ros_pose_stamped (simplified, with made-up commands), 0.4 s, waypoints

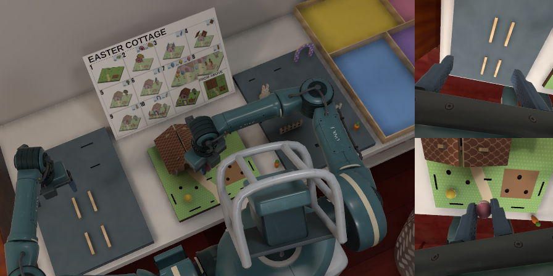R 391 12 135, -1 0 -100, 30 -96 0, 22. L 451 419 216, 0 0 -100, 1 -100 0, 90. Base. Camera -272 242 1614, 45 -16 -88, -41 -91 -4
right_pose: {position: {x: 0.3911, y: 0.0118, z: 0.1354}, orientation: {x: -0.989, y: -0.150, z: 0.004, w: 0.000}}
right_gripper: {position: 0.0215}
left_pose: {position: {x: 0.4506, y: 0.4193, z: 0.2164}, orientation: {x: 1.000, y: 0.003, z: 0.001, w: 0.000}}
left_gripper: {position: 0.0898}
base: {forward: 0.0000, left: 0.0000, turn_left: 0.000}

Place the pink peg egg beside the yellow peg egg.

right_pose: {position: {x: 0.4065, y: 0.0707, z: 0.1354}, orientation: {x: -0.997, y: 0.075, z: 0.001, w: 0.002}}
right_gripper: {position: 0.0008}
left_pose: {position: {x: 0.4502, y: 0.4192, z: 0.2167}, orientation: {x: 1.000, y: 0.003, z: 0.000, w: 0.000}}
base: {forward: 0.0004, left: -0.0002, turn_left: 0.000}
